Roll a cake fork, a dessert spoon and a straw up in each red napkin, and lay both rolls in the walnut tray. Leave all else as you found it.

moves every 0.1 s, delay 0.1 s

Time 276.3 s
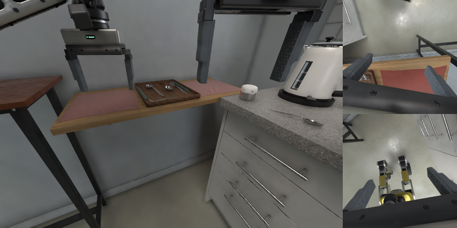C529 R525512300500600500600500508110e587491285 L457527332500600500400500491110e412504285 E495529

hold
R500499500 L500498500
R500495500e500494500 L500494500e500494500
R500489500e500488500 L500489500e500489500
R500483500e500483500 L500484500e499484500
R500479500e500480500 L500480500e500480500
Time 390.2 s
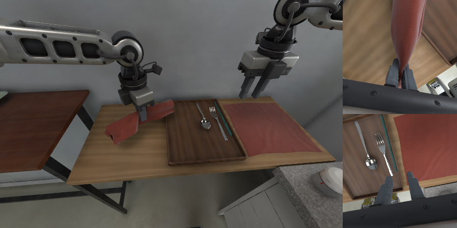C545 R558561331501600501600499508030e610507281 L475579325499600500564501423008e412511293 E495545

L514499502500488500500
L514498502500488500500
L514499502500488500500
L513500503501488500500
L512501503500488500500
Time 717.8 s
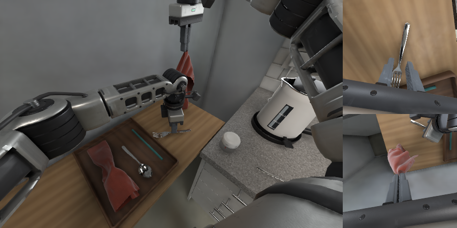C545 R510541375500600500430500429001e558505324 L500604333500600500516500401026e446543285 E478545

L500510500500498500503
L501509500500498500500
L502508500500498500496
L501506500
L499504500
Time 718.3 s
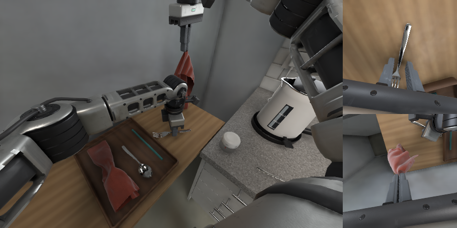C545 R510541375500600500430500429001e558505324 L501609332500600500520500402024e447546285 E478545

L499502500
hold
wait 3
L500500500500499500476
hold
L500500501500500500500
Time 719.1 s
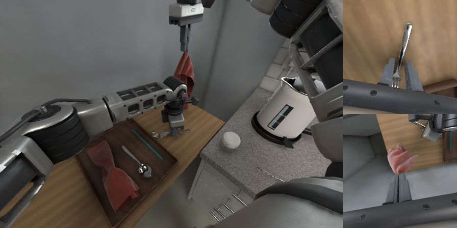C545 R510541375500600500430500429001e558505324 L501610332500600500521500402007e447546285 E478545

hold
L500500500
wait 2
L502496501
L503490501
L502485500501503500500
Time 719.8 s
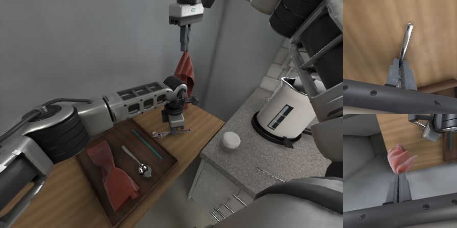C545 R510541375500600500430500429001e558505323 L501608333500600500520500402007e448545285 E478545

L499481498501505500500
L491480494500509500500
L484481489499513500500
L481487488499514500500
L483494488500514500500
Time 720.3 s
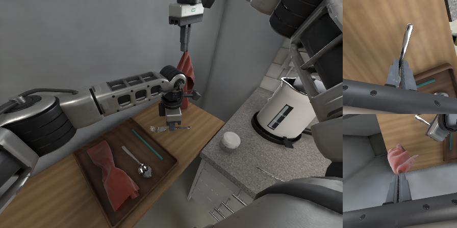C545 R510541375500600500430500429001e558505324 L497599330500600501504501400007e438540285 E478545

L484499488500515500500
L484501489499515500500
L483501490499514500500
L483500491500514500500
L483500492500515500500
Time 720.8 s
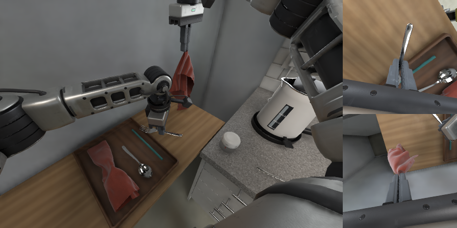C545 R510541375500600500430500429001e558505323 L488598323500600500477501403007e426540283 E478545

L482500493500515500500
L482501492500514500500
L482501491499514500500
L482500489499515501500
L481501488500515501500e481503491
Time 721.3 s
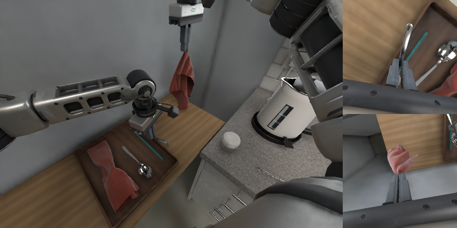C545 R510541375500600500430500429001e558505324 L478598319501600500451500413007e416539279 E478545

L478506487500514500500
L476512486500513500500
L482516491500511500500
L491518496499508500500
L497517499
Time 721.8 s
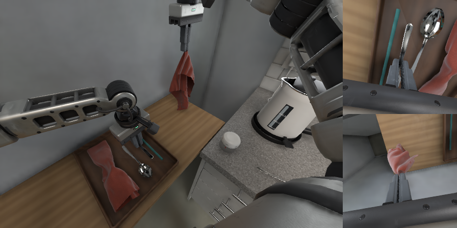C545 R510541375500600500430500429001e558505324 L468604313500600500431501427007e407543274 E478545

L499514500
L500507500
L500502500501500500500
hold
hold
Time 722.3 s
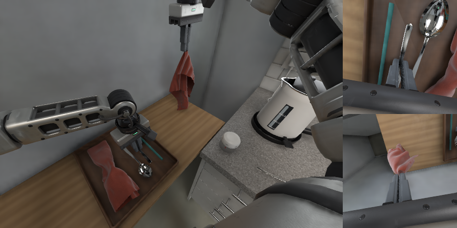C545 R510541375500600500430500429001e558505324 L467608313500600500430501429007e407545274 E478545

hold
L500500500
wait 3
L500500500500500500515
L500500500500500500507
hold
hold
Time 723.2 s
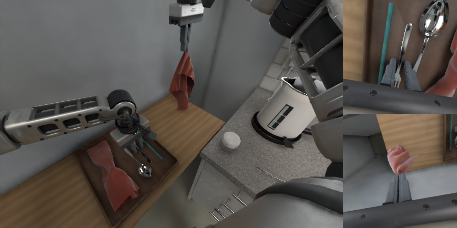C545 R510541375500600500430500429001e558505324 L467608313500600500430501429014e407545274 E478545

L500500500500500500508
hold
hold
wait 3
R500499497 L501497501
R501499493 L501492501500500500504
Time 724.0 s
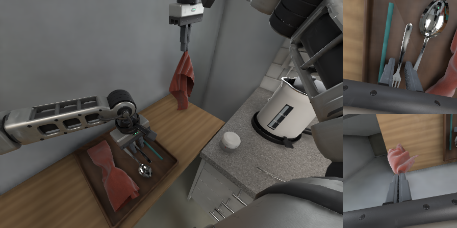C545 R510541374500600500430500429001e558505323 L467608313500600500430500429022e407544274 E478545

R503497488 L501487501
R503495484 L501483500
R503494481 L500482500499498500500
R502495478 L500483499499495500500
R502496478 L500486497500491500500
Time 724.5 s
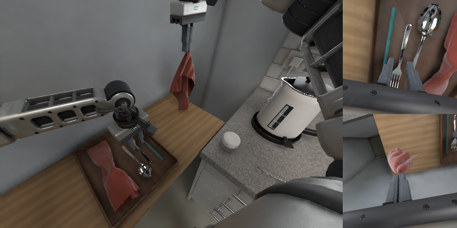C545 R512539366500600500430500429001e566504322 L467600313500600500432500427026e407540274 E478545

R502497478 L501488494500488499503
R502498478499500500500 L500490491499486499500
R502499478 L500490490499485499497
R502500478 L501491489499485499500
R502501478 L501493487499486499500
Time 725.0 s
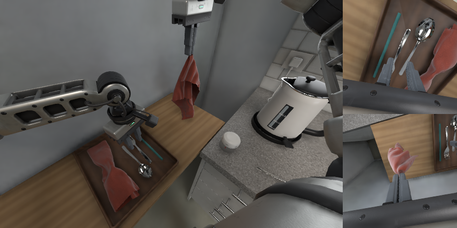C545 R513538354500600500430500429001e573504319 L468594309502600499451500413025e404538273 E478545

R501501478 L501494487499486500500
R500501478 L502494488500485500500
R500501479 L502495488500485499500
R501500480 L501496488500486499504
R502499480 L501496489499486499500
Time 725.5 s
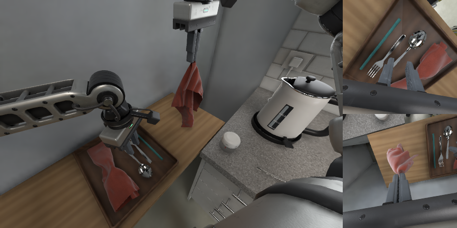C545 R513539342500600500430500429001e578505318 L469591302504600500477500403025e401538271 E478545

R502500479 L502497490499486499500
R502501479e508497495 L503498490500486499497
R502501479 L503497490500486499500
R502501480 L503497490500485499500
R502502481 L504499490500486499500
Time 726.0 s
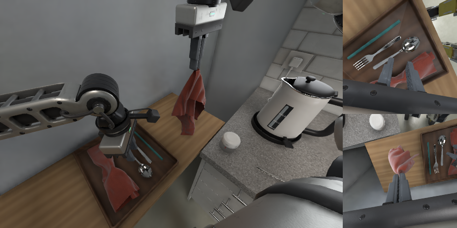C545 R514539331500600500430500429001e582504315 L470589296505600500504500400026e400538270 E478545

R502504481 L504499491500487499500
R501505481 L503498492500488499500
R501505485 L503499493500491499500
R501503491 L502500495500494500505
R501501496 L501500498
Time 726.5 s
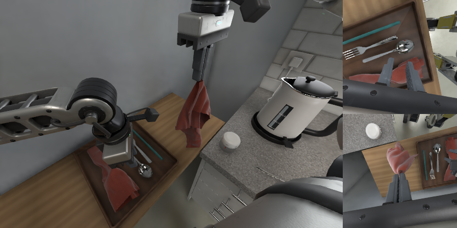C545 R515541322500600500430500429001e585505314 L472588292507600502526500403026e399539269 E478545

L501499500500500500497
hold
L500500500
hold
hold
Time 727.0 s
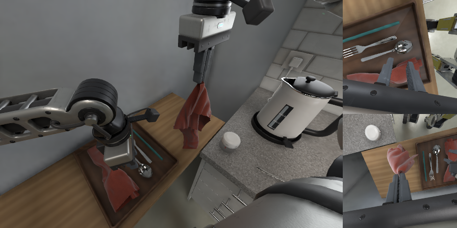C545 R515541321500600500430500429001e585505314 L472588292507600502527500404028e399538269 E478545

hold
hold
hold
hold
hold
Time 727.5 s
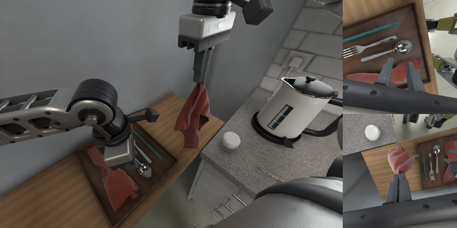C545 R515541321500600500430500429001e585505314 L472588292507600502527500404028e399539269 E478545

hold
hold
hold
hold
hold
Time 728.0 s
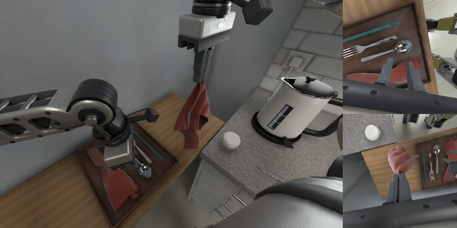C545 R515541321500600500430500429001e585505314 L472588292507600502527500404028e399539269 E478545

hold
hold
hold
hold
hold
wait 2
